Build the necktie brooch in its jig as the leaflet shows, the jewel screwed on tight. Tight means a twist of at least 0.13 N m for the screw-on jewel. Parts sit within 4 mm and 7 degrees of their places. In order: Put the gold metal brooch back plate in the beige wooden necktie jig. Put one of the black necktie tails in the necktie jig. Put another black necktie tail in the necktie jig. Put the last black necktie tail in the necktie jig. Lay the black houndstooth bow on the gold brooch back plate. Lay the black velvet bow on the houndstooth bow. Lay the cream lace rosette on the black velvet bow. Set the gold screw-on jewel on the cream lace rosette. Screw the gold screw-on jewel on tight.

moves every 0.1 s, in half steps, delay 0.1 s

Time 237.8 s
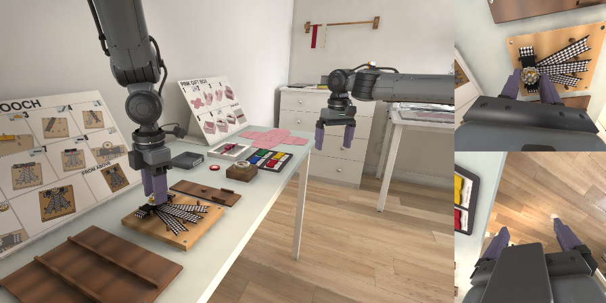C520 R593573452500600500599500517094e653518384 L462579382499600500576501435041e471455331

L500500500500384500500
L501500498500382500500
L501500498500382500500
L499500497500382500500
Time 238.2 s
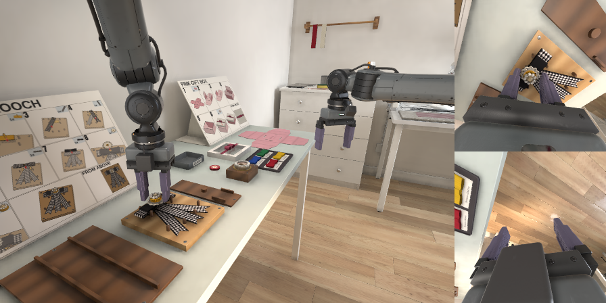C520 R593573452500600500599500517094e653518384 L462579382500600499599501517041e471456331

L500500500499382502500
L499500502499382502500
L499500502500382500500
L500500500500382500500
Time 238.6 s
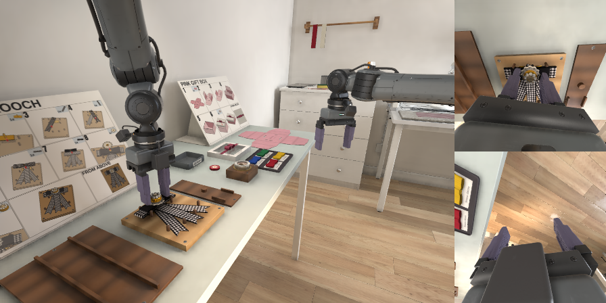C520 R593573452500600500599500517094e653518384 L462579382500600499549501587041e471457331

L500500500500382500500
L501500498500382500500
L498500499500382500500
L500500500500404500500
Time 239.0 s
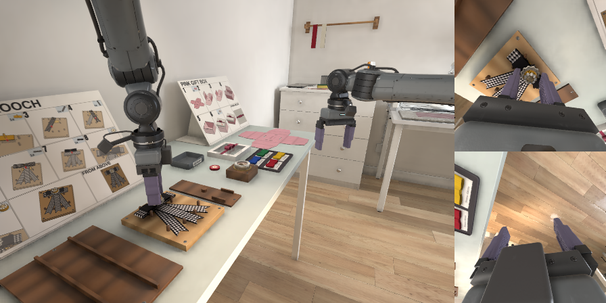C520 R593573452500600500599500517094e653518384 L462579382501600500452501588041e471457330

L500500500500452500500
L500500500500488500500
hold
hold
